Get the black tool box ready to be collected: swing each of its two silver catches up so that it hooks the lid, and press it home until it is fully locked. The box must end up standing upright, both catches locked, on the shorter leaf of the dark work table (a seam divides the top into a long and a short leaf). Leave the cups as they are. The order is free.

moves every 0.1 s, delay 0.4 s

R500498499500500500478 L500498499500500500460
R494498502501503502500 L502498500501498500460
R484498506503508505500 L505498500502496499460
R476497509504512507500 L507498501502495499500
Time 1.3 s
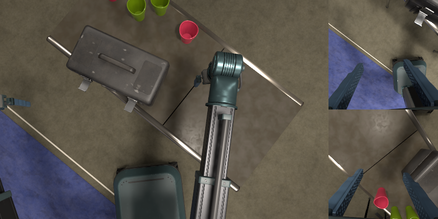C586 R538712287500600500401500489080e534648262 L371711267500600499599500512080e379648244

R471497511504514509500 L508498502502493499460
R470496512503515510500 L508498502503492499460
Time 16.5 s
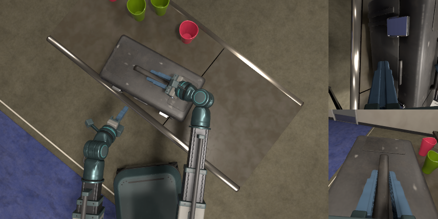C586 R487741299422545544549500587022e530712248 L460757269531572563530430565000e438712204

R550494478501503501500
R550495478501504500500
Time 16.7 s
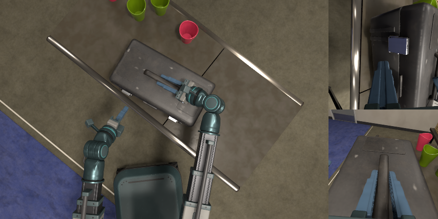C586 R497741295423546545551500586022e538712243 L460757269531572563530430565000e438712204

R549495479
R548495481500503501500
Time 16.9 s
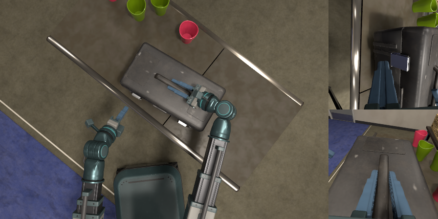C586 R508741291424546546552500585022e546712238 L460757269530572563530430565000e438712204

R549494481501503501500
R551494480501503501500
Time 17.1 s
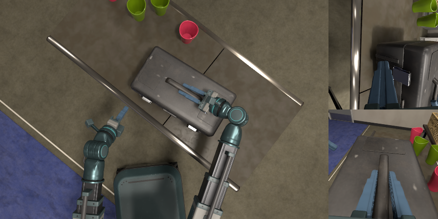C586 R519741286425546548554500584022e555712233 L460757269530572563530430565000e438712204

R550495478500503501500
R550495478500503501500
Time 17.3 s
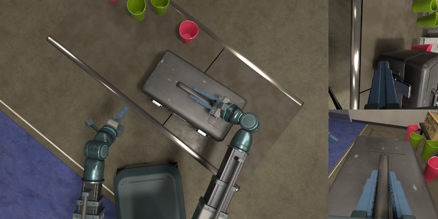C586 R529741282426546549555500583022e563712229 L460757269530572563530430565000e438712204

R549495478501503501500
R549495479501503501500
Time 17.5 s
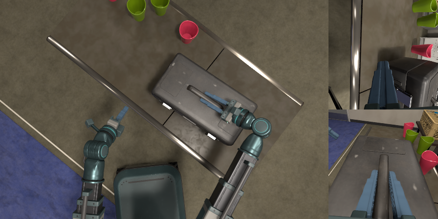C586 R540741278427546551557500582022e571712225 L460757269530572563530430565000e438712204

R546495480501503501500
R541495482501503501500
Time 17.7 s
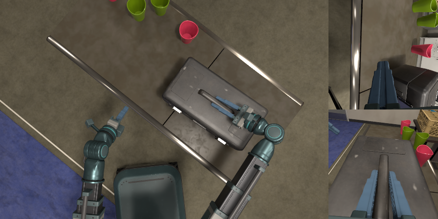C586 R551741273428546552558501581022e580712221 L460757269530572563530430565000e438712204

R532495486
R523495489501502501500
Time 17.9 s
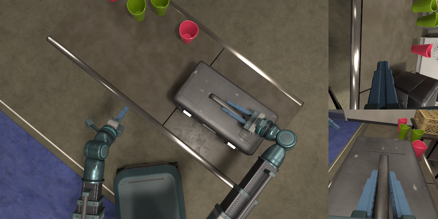C586 R562741269429546553560501580022e588712217 L460757269530572563530430565000e438712204

R511494494501501501500
R503494497
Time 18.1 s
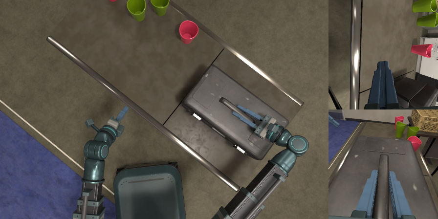C586 R572741265430546554561500579022e596712213 L460757269530572563530430565000e438712204

hold
hold
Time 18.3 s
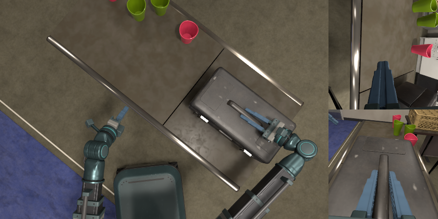C586 R578741262431546555562500578022e602712210 L460757269530572563530430565000e438712204

hold
hold
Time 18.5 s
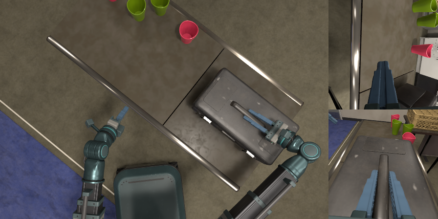C586 R580741262431546556563500578022e605712209 L460757269530572563530430565000e438712204

R498495498
R498495497
hold
R499495497
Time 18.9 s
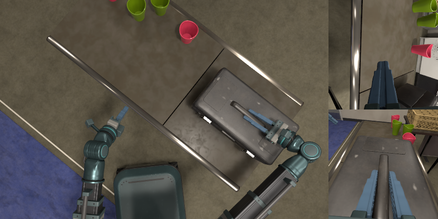C586 R580741262431546556563500578022e605712209 L460757269530572563530430565000e438712204

hold
hold
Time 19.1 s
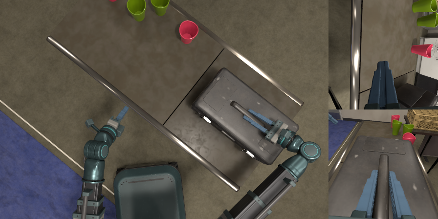C586 R580741262431546556563500578022e605712209 L460757269530572563530430565000e438712204

R500497498 L499500498
R500502498e502508500 L499505498e500508500
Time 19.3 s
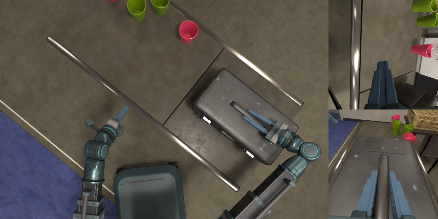C586 R580741261431546556563500578022e605712209 L460757269530572563530430565000e438712204

R499509498e502515500 L499512499e500515500
R499513498e501519500 L499516499e500519500
R499510498e502516500 L499514499e500516500
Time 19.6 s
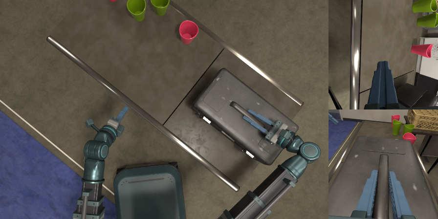C586 R580741261431546556563500578022e605712209 L460757269530572563530430565000e438712204

R500502498e501508501 Le500508500
Re501502501
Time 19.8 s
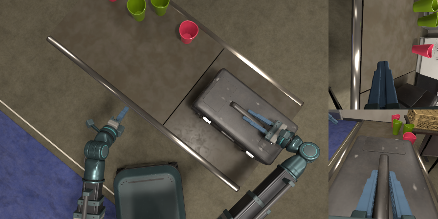C586 R580743261431546556563500578022e605713209 L460759269530572563530430565000e438713204

hold
R500496498
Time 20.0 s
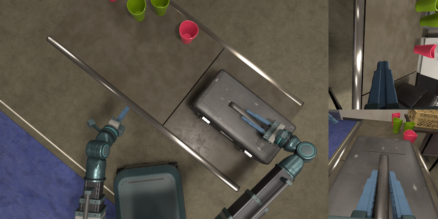C586 R580747261431546556563500578022e605717209 L460763269530572563530430565000e438717204

hold
R499499499500500500530
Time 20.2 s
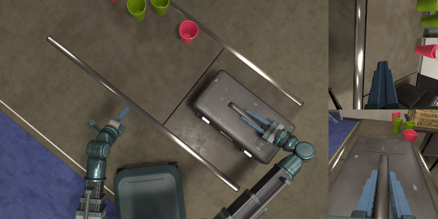C586 R580748261431546556563501578022e605719209 L460763269530572563530430565000e438719204

hold
hold
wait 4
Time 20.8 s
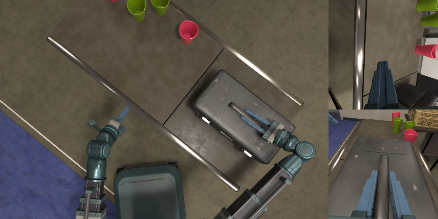C586 R580748261431546556563501578022e605719209 L460763269530572563530430565000e438719204

L499499499
hold
